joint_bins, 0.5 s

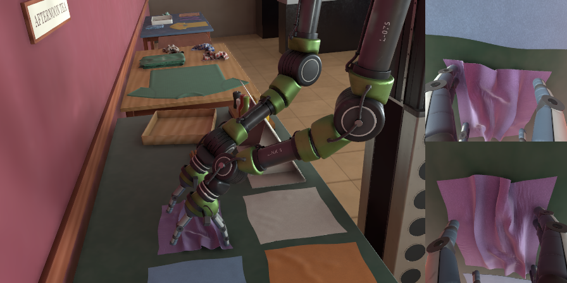R joints -23 3 64 -39 -27 -128, 505 -82 25, 12 0 -99, -99 0 -12, 126, tips 0 -76 145, 12 72 147, -12 73 147. L joints -25 2 64 -40 -29 -126, 496 73 25, 12 0 -99, 99 0 12, 126, tips 0 75 146, 12 -72 147, -12 -74 147. Torso joints 840. Base. Camera 513 968 743, -7 -90 -42, -99 11 -7

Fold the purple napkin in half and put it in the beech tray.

126 123 134 127 126 131 255 128 128 128 128 129 128 128 128 128 127 124 132 127 127 129 254 128 128 128 128 126 127 128 128 128 128 128 128 128
